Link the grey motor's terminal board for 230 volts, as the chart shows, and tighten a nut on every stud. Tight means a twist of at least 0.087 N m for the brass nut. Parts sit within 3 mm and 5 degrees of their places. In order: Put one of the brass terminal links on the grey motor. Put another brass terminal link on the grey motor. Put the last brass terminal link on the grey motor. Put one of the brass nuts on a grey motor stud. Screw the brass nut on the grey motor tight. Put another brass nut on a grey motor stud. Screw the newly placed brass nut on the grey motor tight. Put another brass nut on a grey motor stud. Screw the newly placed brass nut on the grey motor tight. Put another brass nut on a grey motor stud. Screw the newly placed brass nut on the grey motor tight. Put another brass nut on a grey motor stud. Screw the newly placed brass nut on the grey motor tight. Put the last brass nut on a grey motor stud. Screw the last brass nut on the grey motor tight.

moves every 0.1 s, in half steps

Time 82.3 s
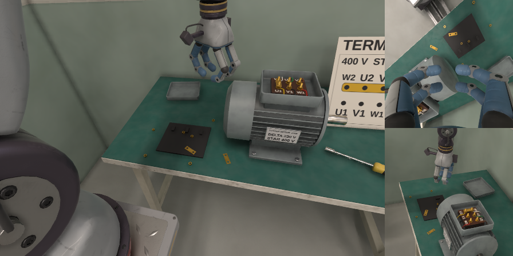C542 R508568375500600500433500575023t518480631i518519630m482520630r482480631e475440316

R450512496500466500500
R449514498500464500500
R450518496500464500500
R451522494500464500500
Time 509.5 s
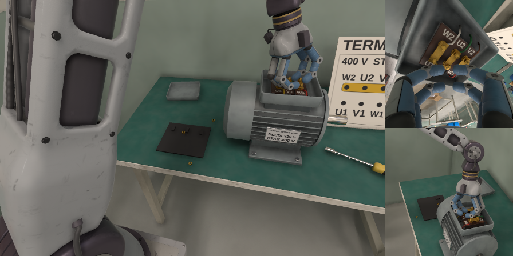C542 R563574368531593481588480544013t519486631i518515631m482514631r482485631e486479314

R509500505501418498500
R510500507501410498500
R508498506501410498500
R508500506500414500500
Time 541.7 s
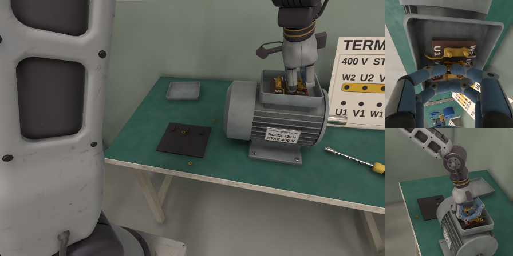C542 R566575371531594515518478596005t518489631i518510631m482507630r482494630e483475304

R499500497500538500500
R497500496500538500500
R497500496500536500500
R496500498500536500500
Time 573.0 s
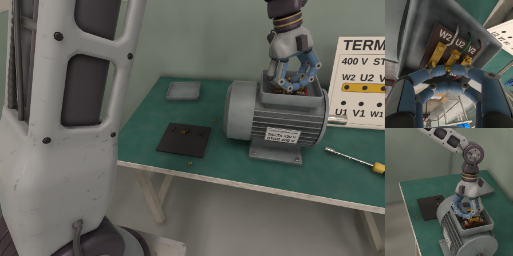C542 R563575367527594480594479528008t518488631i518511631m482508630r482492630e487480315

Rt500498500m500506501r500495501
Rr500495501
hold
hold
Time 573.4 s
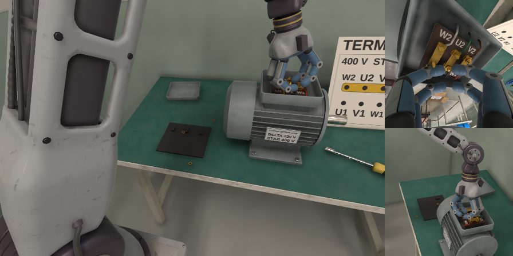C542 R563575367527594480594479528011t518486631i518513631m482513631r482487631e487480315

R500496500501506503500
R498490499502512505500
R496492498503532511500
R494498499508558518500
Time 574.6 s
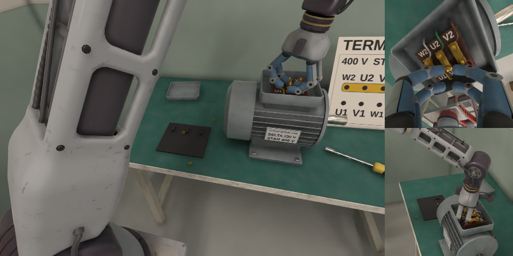C542 R558576368486599500570510429011t518486631i518513631m482514631r482486631e497484312

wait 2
Rt501502500i500499500m500499500r500501500
Rt501505500i500496500m500496500r500504500
Rt500506500i500495500m500495500r500505500
Ri500495500m500495500r500505500
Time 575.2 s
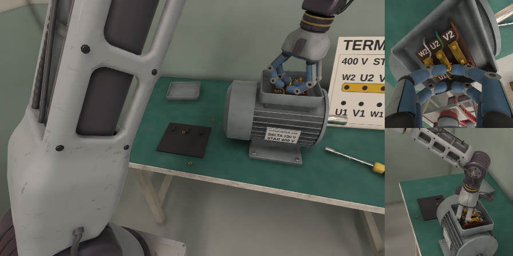C542 R558576368486599500570510429005t519490631i518511631m482511631r482489631e497484312

Rt500499500i500495500m500495500r500505500
Rt500499499i500499499m500495500r500505500
Rt500504497i500494496m500495497r500505497
Rt500511493i500487491m500488491r500512491
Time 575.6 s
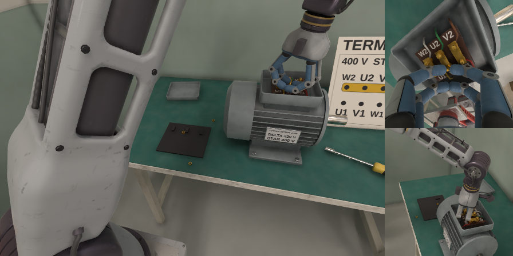C542 R558576368486599500570510429005t518489631i518510631m482506631r482493631e497484312

Rt500515490i500479485m500482485r500518485
Rt500516489i500478484m500482486r500518486
Ri500477483m500482487r500518487
hold
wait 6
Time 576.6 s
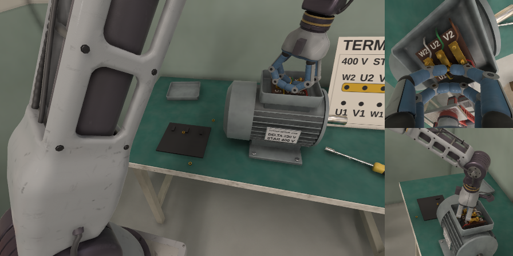C542 R558576368486599500570510429004t518490631i518510631m482505628r482495628e497484312

R497502501500506500500
R497502501500514500500
R496502503500522500500
R496500503502526501500
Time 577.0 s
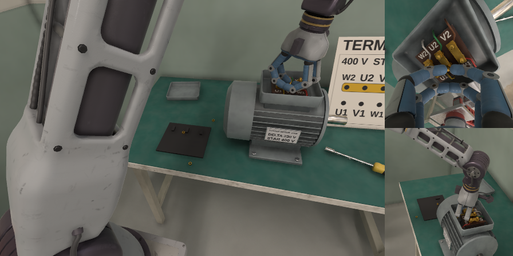C542 R558576369487599502561510421004t518490631i518510631m482505628r482495628e497483312

R498500504503526504500
R498500504503526504500
R498500504505526503500
R498500504505526503500
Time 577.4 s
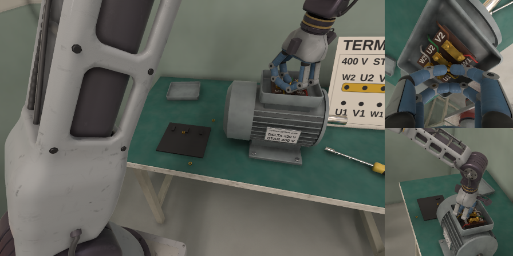C542 R557576370485599508545514412004t518490632i518510631m482505628r482495628e496483310

R498500504505526503500
R498502504504526505500
R498502504505526507500
R498500504504526509500
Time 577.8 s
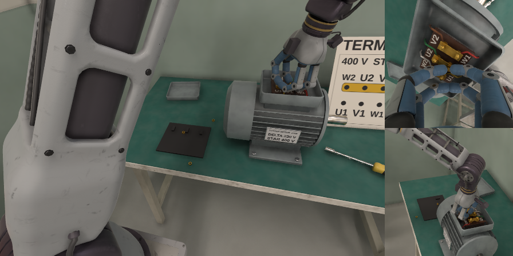C542 R557576370483598514526518405004t518490632i518510631m482505628r482495628e496482309

R498500504503526511500
R500500504503524511500
R500500504502520510500
R500500504501514507500
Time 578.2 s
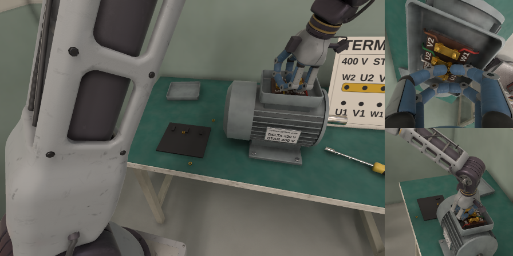C542 R557575371479596519509521403004t518490632i518510631m482505628r482495628e498482308

R499500502500508504500
hold
R499502502
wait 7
R499502502501506503500
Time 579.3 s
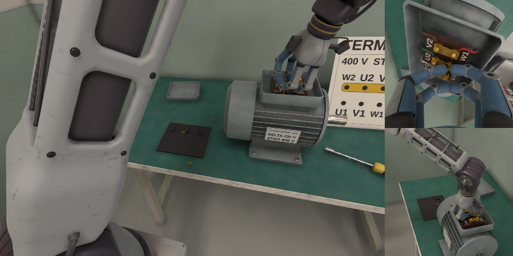C542 R557575371478596519506521402004t518490632i518510631m482505628r482495628e498483308

R500500504502512505500
R500500504501516507500
R500502504501520507500
R500502504502524505500
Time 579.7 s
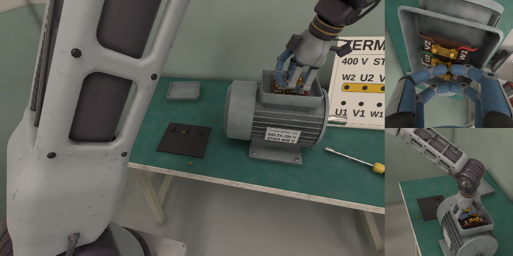C542 R557575372477595523494522403004t518490632i518510631m482505628r482495628e499483307

R499502506500526504500
R499502506499526502500
R499502506500524500500
R500502504502520501500
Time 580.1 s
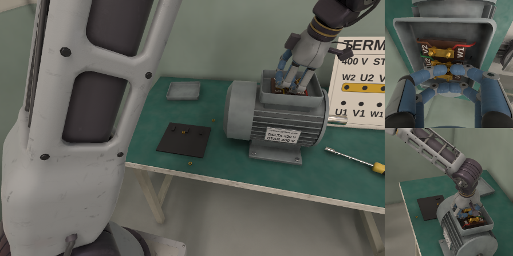C542 R557575373480594527476522405004t518490632i518510631m482505628r482495628e497481306

R500502504502516501500
hold
hold
hold
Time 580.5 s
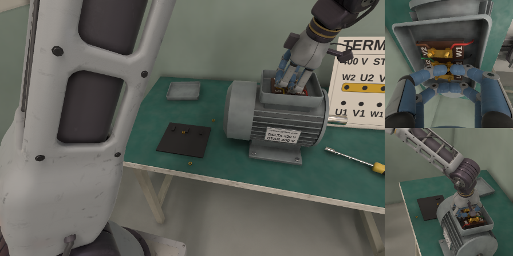C542 R557575373482594529469522408004t518490632i518510631m482505628r482495628e496481305

hold
hold
hold
hold
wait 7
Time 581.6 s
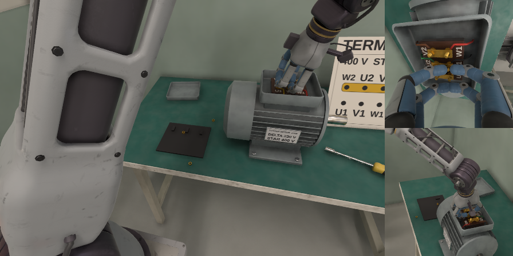C542 R557575373482594529469522408004t518490632i518510631m482505628r482495628e496481305

hold
R498502504500506500500
R498502504500512500500
R500504504500514500500
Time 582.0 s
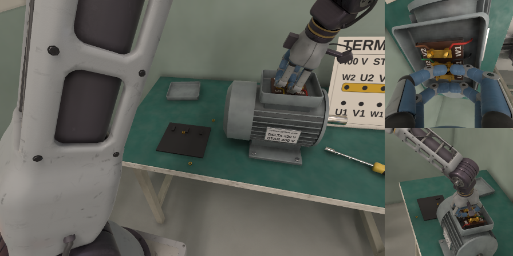C542 R557575373483594530463522410004t518490632i518510631m482505628r482495628e496480305

R500504504499518502500
R499504506499520502500
R499504506500522500500
R500504504500522500500
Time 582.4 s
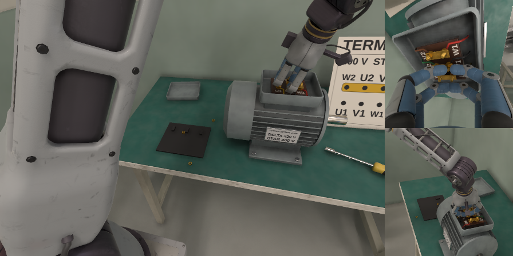C542 R557575374488594532450522416004t518490632i518510631m482505628r482495628e494479304

R500504504500520500500
R499504506500520500500
R499504506500522500500
R501504507499522502500
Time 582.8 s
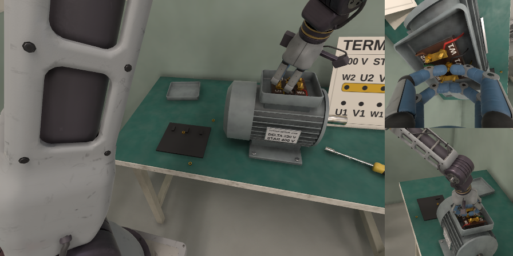C542 R558575374493594533438522425004t518490632i518510631m482505628r482495628e492478304

R502502505499520502500t500516488i500477485
R502502505502518501500
R500502504502514501500
R500502504500508500500
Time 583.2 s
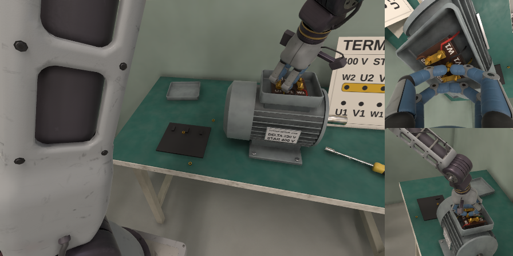C542 R558575375496594534429521433005t518490632i518510631m482505628r482495628e491477303

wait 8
Rt501517486
hold
hold
hold
R500500500
hold
hold
